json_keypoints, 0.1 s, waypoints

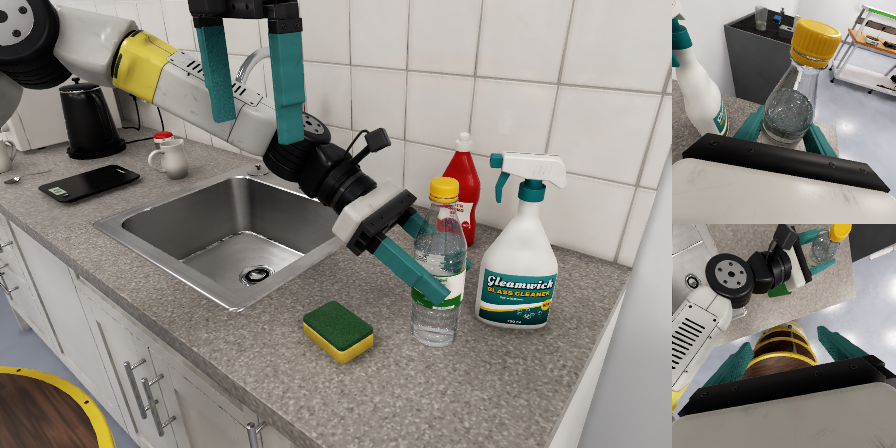R 480 -187 1265, 0 0 -100, -12 -99 0, 110. L 615 -352 1063, 8 -86 -50, -100 -9 0, 58. Camera 182 -557 1384, 66 59 -46, 65 -76 -4
{"right": {"points": [480.6, -187.5, 1385.2, 487.8, -122.6, 1265.3, 472.5, -251.7, 1265.1]}, "left": {"points": [605.6, -248.3, 1123.2, 575.9, -355.2, 1063.0, 653.7, -348.4, 1063.2]}}

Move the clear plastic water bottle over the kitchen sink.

{"right": {"points": [537.3, -73.5, 1376.6, 575.2, -42.4, 1256.6, 499.2, -103.7, 1256.5]}, "left": {"points": [613.0, -89.4, 1121.3, 588.1, -195.8, 1061.4, 655.3, -190.1, 1061.2]}}
